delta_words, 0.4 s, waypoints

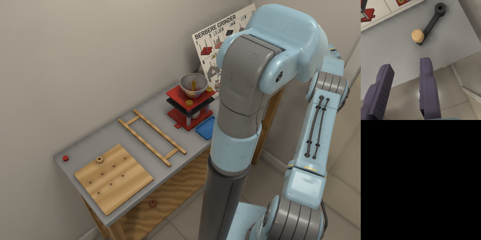R 492 783 1041, -37 67 65, 87 1 49, 33. Base. Camera 1705, 0 74 67, 100 0 0

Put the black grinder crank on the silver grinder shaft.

R left 32 down 50 away 60 tipaway 7 cw 12 tipleft 2 B500500500
